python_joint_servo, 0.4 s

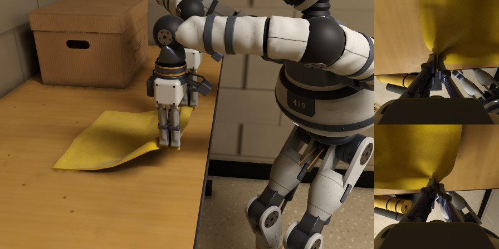R joints 152 51 72 127 -65 -86 121, 330 -181 94, 0 0 -100, -76 -66 0, 6. L joints 139 -4 71 56 -60 -86 6, 497 -35 94, 1 -2 -100, -76 -65 0, 4. Torso joints 353. Camera 901 547 494, -54 -70 -46, -79 61 0
right.servo_j([2.661, 0.882, 1.262, 2.215, -1.142, -1.500, 2.110])
right.gripper.move(0.006)
left.servo_j([2.428, -0.065, 1.243, 0.974, -1.041, -1.507, 0.100])
left.gripper.move(0.004)
torso.move(0.353)

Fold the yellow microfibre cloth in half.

right.servo_j([2.724, 0.861, 1.307, 2.210, -1.046, -1.536, 2.103])
right.gripper.move(0.004)
left.servo_j([2.501, -0.007, 1.253, 1.061, -0.999, -1.548, 0.158])
left.gripper.move(0.002)
